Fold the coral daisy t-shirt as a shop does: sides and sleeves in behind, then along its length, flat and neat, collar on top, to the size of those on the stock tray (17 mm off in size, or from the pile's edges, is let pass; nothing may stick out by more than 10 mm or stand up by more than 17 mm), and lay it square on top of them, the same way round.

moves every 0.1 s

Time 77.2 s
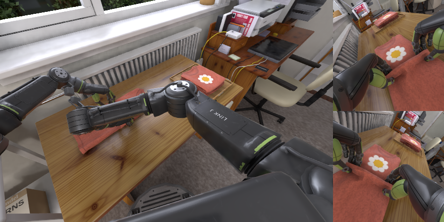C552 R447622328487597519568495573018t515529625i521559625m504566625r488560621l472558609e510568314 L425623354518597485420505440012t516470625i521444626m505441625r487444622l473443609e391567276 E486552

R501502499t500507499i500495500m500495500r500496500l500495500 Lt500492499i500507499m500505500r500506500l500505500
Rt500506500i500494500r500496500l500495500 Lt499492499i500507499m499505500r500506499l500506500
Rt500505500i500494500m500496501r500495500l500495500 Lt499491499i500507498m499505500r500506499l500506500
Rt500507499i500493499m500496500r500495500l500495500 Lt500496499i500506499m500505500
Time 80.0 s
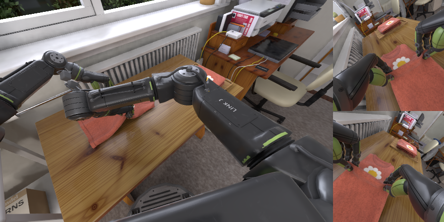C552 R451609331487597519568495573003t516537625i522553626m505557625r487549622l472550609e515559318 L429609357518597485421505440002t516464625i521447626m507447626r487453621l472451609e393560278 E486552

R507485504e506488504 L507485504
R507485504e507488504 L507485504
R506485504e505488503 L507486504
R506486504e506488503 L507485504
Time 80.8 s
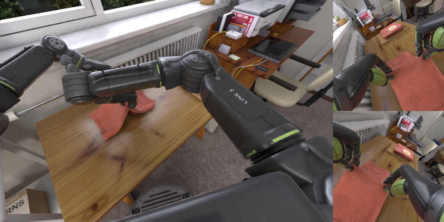C552 R456598336488597519568494573003t516537625i522553626m505557625r487549622l472550609e520550320 L434598362518597485421506440002t516464625i521447626m507447626r487453621l472451609e398555283 E486552

R505491503 L505491502
R504493502 L504493502
R504492502 L503492502
R503494501 L503494501
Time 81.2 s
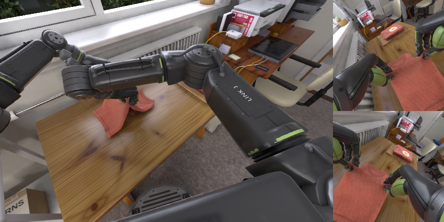C552 R458594337488597519568494573003t516537625i522553626m505557625r487549622l472550609e521546321 L436594363518597485421506439002t516464625i521447626m507447626r487453621l472451609e399553284 E486552

R502496500
hold
L501498499
hold
hold
hold
hold
hold
hold
L501499499
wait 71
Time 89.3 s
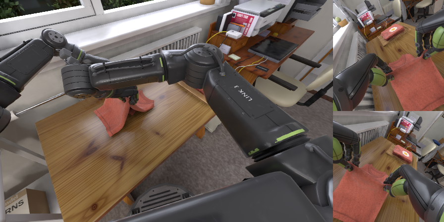C552 R458594337488597519568494573003t516537625i522553626m505557625r487549622l472550609e522546321 L436594363518597485421506440002t516464625i521447626m507447626r487453621l472451609e399553284 E486552

R503497500 L502496500
R504494501 L503494501
R504492502e505493501 L505492502
R505490502e506490501 L505490502
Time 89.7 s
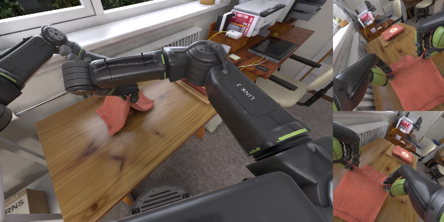C552 R459592338488597519568494573003t516537625i522553626m505557625r487549622l472550609e523545321 L437592364518597485421506440002t516464625i521447626m507447626r487453621l472451609e401552285 E486552

R506487503e505485500 L506488503
R506486504e505480499 L507486504
R507485505500499501500e507477499 L507485504
R507483504e507476498 L507484504
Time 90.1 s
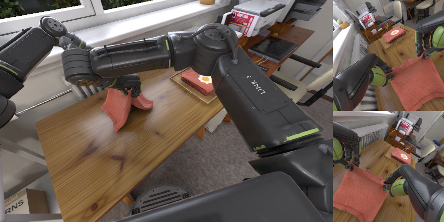C552 R461586340487597519568495573003t516537625i522553626m505557625r487549622l472550609e525536321 L439586366518597485421506440002t516464625i521447626m507447626r487453621l472451609e404549287 E486552

R507483504e506478497 L507483504
R507482504e506478496 L507482504
R507482504e506477495 L507483504
R507482504e506477494 L507483503
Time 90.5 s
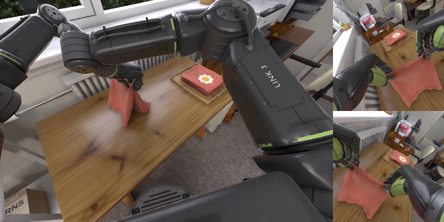C552 R464579342487597519568495573003t516537625i522553626m505557625r487549622l472550609e528526319 L442579369518597486421506439002t516464625i521447626m507447626r487453621l472451609e409545290 E486552

R507482504500499500500e507479494 L507483502
R508482503e509480494 L507483502500499501500
R508483502500498500500e509484495 L506483501500498501500
R507484502500497500500 L505484500500497500500
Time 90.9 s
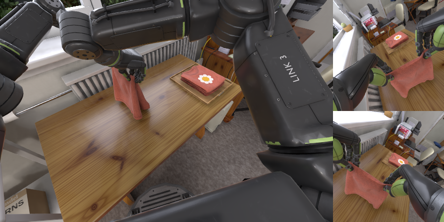C552 R466572344487597519566494575003t516537625i522553626m505557625r487549622l472550609e532517317 L444572370518597486422505438002t516464625i521447626m507447626r487453621l472451609e412541291 E486552

R506486502 L504486500
R506487502500498500500 L504487499500498500500
R506488501500498500500 L504489499500498500500
R505490501500498501500 L503490499500498500500
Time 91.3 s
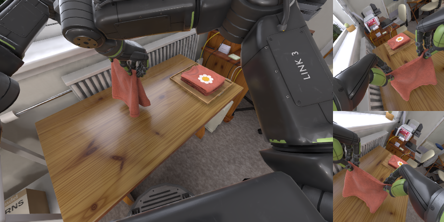C552 R469567345487597518564495577003t516537625i522553626m505557624r487549622l472550609e535515317 L445567370519597486424506435002t516464625i521447626m507447626r487453621l472451609e413538291 E486552

R504492501 L503492498
R503494500500499500500 L502494498500499500500
R502496499 L501496499
hold
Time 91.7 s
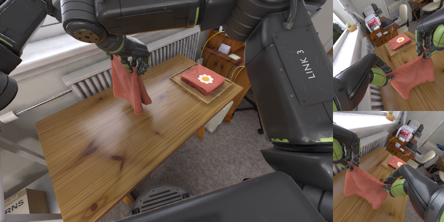C552 R469565346486597518563495577003t516537625i522553626m505557624r487549622l472550609e537514317 L446565370519597487425506434002t516464625i521447626m507447626r487453621l472451609e413537291 E486552

hold
hold
hold
hold
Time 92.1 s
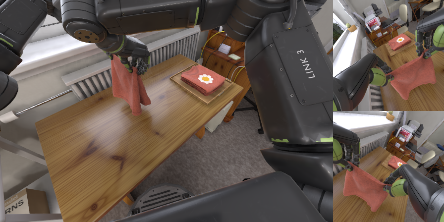C552 R469565346486597518563495577003t516537625i522553626m505557624r487549622l472550609e537514316 L446565370519597487425506435002t516464625i521447626m507447626r487453621l472451609e413537291 E486552

L501499498
hold
hold
L501499498
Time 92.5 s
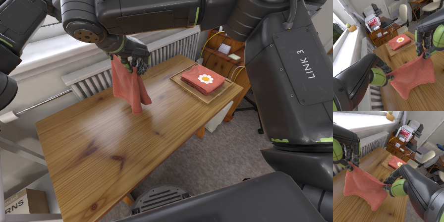C552 R469565346486597518563495577003t516537625i522553626m505557624r487549622l472550609e537514316 L446565370519597487425506434002t516464625i521447626m507447626r487453621l472451609e413537291 E486552

hold
hold
hold
hold
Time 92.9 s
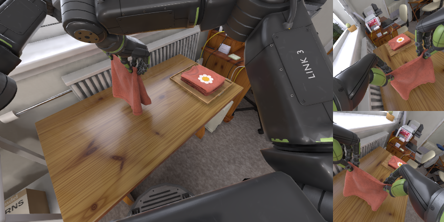C552 R469565346486597518563495577003t516537625i522553626m505557624r487549622l472550609e537514316 L446565370519597487425506434002t516464625i521447626m507447626r487453621l472451609e413537291 E486552

hold
hold
hold
R502498500500498500500 L501498498500498501500
R503497502500497500500 L501497499500497501500
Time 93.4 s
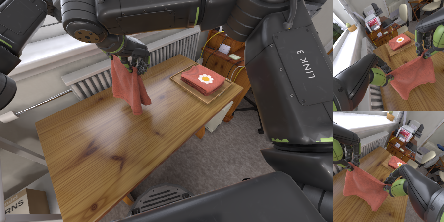C552 R469565346486597518562495578003t516537625i522553626m505557624r487549622l472550609e537514317 L446565370519597487425505434002t516464625i521447626m507447626r487453621l472451609e412537290 E486552

R505495503500496500500 L501496499500496500500e497495499
R506495503500495500500 L502495499500495500500
R506494504500494501500 L501494499500494500500
R507494505501493501500 L502493499500494500500
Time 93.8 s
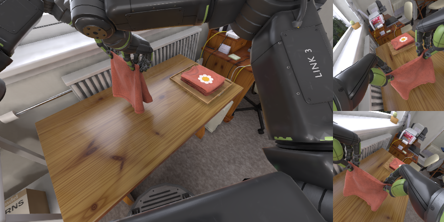C552 R471563348484597516557495582003t516537625i522553626m505557624r487549622l472550609e542513317 L446564370520597488430505429002t516464625i521447626m507447626r487453621l472451609e409535289 E486552

R508493506501492500500 L502493499500493500500
R508493507500492500500 L502493499500491500500
R508492509500491500500 L502493499500491500500
R508492509500490500500 L502492499500491501500
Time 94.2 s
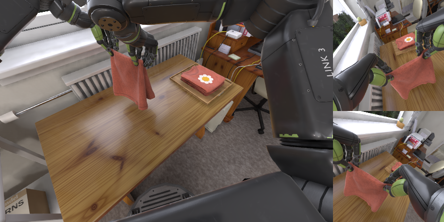C552 R474561351483597515546495589003t516537625i522553626m505557624r487548622l472550609e549513318 L447561370522597490439506421002t515464625i521447626m507447626r487452621l472451609e406534286 E486552

R509492510500490500500 L502492499500490501500
R509493511500490500500e518500500 L503492499500489500500
R509493511500489500500i496473486 L502493500500489500500
R508493511501489501500 L503493499500489500500m498515492
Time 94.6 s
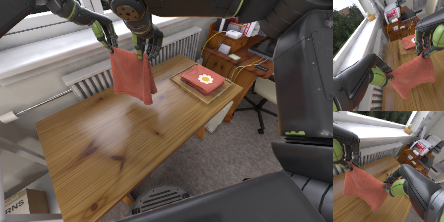C552 R477558356481597511531495595003t517537625i522553626m505557624r487548622l472550609e556514318 L447558371523597494453505412002t515464625i521447626m507447626r487452621l472451609e403531284 E486552

R508494512501489501500 L503494499500488500500
R508494513500488500500 L502494499501488501500
R508495513500488500500 L503495500500488501500e500488495
R507496514500488500500 L503496500500488500500
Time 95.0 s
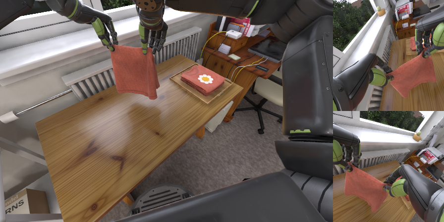C552 R480556362479597508514495599003t517538625i522553626m505557624r487548622l472550609e564517318 L448556371523597498469505405002t515464625i521447626m509446626r487453621l472451609e401527281 E486552

R505495515500489500500 L502495501500488500500
R504495515501489501500 L501495502500488500500m496515492
R503496516501488501500 L501496502500489501500
R502496517500489500500 L501497502500489501500
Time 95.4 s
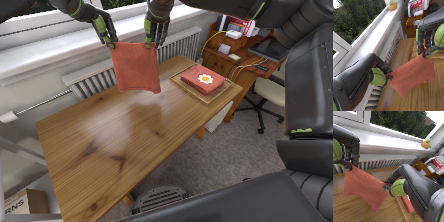C552 R482555369477597504496495600003t517538625i522554627m505557624r487548622l472550609e568520319 L449555372523597502486505401002t513464625i521447626m501447626r487453621l472451609e402523280 E486552

R501496517500489500500 L500496503500489500500
R500497516501489500500 L500496504500489500500i498527486
R500496517501490500500e497504502 L500497504500489501500
R499497516500490500500 L499497504500489501500
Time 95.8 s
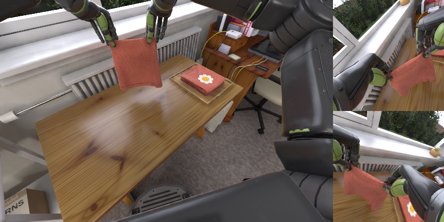C552 R481554377477597500480495598002t518538625i522554627m505557624r487548622l472550609e567523320 L449554375522597506503505400002t512464625i521447626m501447626r487453621l472451609e404520280 E486552

R498497515500490501500 L499497504500490500500
R498498515501491501500 L499498505501491500500
R498498515501492500500 L499498505501492500500e509493502
R497498513500492500500 L499498504500492500500e509493502
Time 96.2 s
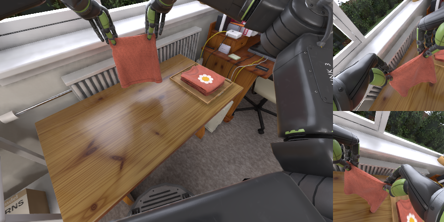C552 R480553384477597497467495594002t518538625i522554627m505557624r487548622l472550609e564525322 L448553377522597509517506402002t511464625i521447626m501446626r487453621l472451609e407517280 E486552

R497497511500493500500 L499497503500493500500
R498498511501494500500 L499498503500493500500
R497498509501495500500 L499499503500494501500
R498499507500495500500 L500499502500495501500
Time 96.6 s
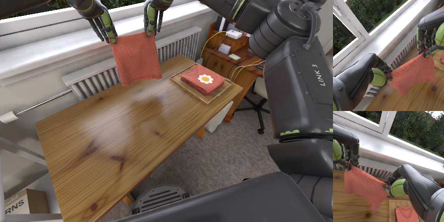C552 R479553389478597495458495590002t518538625i522554627m505557624r487548622l472550609e559527323 L448553379520597511526505404002t511464625i521447626m501446626r487452621l472451609e410516282 E486552

R498499506500496500500 L500498501500496500500
R499499504500498500500 L500498501
R499498501 L500499500500499500500
R500498500501499500500
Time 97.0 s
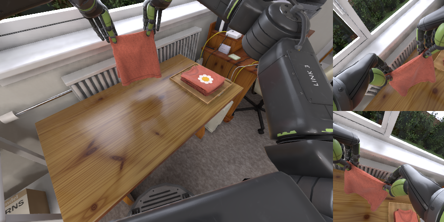C552 R478553391478597494454495589002t518538625i522554627m505556624r487548622l472550609e556528324 L448553380520597511530505405002t511464625i521447626m501446626r487452621l472451609e412515282 E486552

hold
hold
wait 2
R500499498 L499498499
L498498499
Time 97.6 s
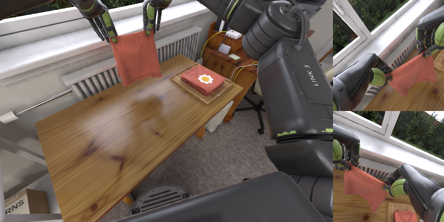C552 R478553391478597494453495588002t518538625i522554627m505556624r487548622l472550609e556528324 L448553380520597512530505405002t511464625i521447626m501446626r487452621l472451609e412515282 E486552

hold
hold
L500499498
hold
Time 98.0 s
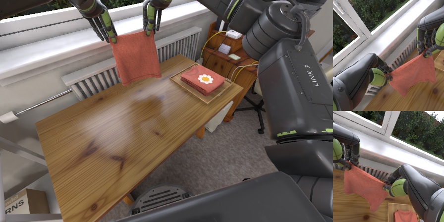C552 R478553391478597494453495588002t519538625i522554627m505556624r487548622l472550609e556528324 L448553380520597511530505405002t511464625i521447626m501446626r487452621l472451609e412516282 E486552

hold
hold
B500498501
B501493502
B501485505
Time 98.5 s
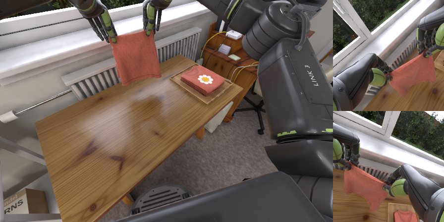C552 R478553391478597494453495588002t519538625i522554627m505556624r487548622l472550609e557528324 L448553380520597512530505405002t511464625i521447626m501446626r487452621l472451609e412515282 E486552

B502478508
B502471511
R503499499 B503465513
B504459515
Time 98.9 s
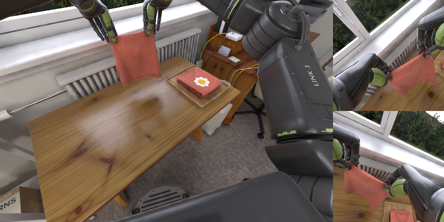C552 R478553391478597494453495588002t519538625i522554627m505556624r487548622l472550609e557528324 L448553380520597512530505405002t511464625i521447626m501446626r487452621l472451609e412515282 E486552

B505453517
B505448519
B505444520
B506440522
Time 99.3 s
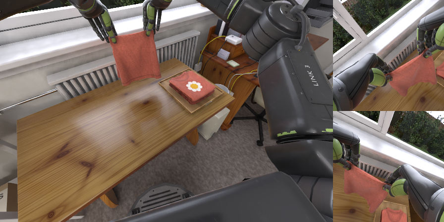C552 R478553391478597494453495588002t519538625i522554627m505556624r487548622l472550609e555528322 L448553380520597512530505405002t511464624i521447626m501446626r487452621l472451609e409516282 E486552

B506437523
B506435524
B507434524
B507433524
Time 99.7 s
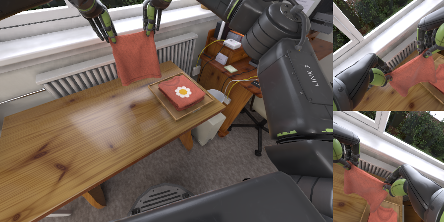C552 R478553391478597494453495588002t519538625i522554627m505556624r487548622l472550609e554528322 L447553380520597512530505405002t510464624i521447626m501446627r487452621l472451609e409516282 E486552

B507433524
L500499499 B507434525
B506435524
Lt511456475 B506438522
